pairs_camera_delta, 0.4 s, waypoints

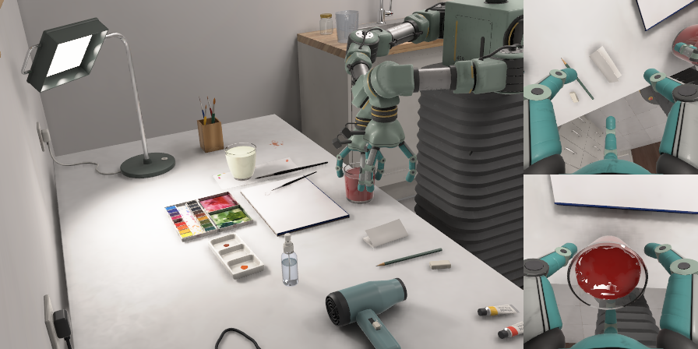R 281 11 1612, -4 93 37, 10 -36 93, 106, tips 0 -61 146, 53 31 147, -53 30 147. L 295 5 1369, 7 91 42, -35 -37 86, 106, tips 0 60 146, 53 -31 147, -53 -30 146. Camera 753, -8 -91 -41

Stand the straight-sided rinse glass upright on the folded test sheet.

R: position x=-3 y=-36 z=-16 grip=+1 thumb thumb_x=+0 thumb_y=+0 thumb_z=+0 index index_x=+0 index_y=+0 index_z=+0 middle middle_x=-1 middle_y=+0 middle_z=+0 | L: position x=+0 y=+0 z=+0 rotation rx=+0.0 ry=-0.2 rz=+0.0 grip=+1 thumb thumb_x=+0 thumb_y=+0 thumb_z=+1 index index_x=+0 index_y=+0 index_z=+0 middle middle_x=+0 middle_y=+0 middle_z=+0
